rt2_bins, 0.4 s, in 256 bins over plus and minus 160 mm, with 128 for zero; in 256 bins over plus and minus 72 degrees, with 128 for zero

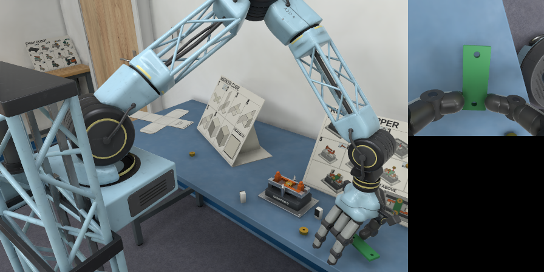R 458 -481 51, 0 0 -100, -86 52 0, 24, tips 0 -26 158, 30 96 176, 0 21 160, -30 97 175. Base. Camera -289 -628 717, 67 60 -44, 64 -77 -6

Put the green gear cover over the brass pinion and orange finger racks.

0 149 181 152 128 129 180 239 128 128 128 128 128 128 128 128 128 128 128 128 128 128 128
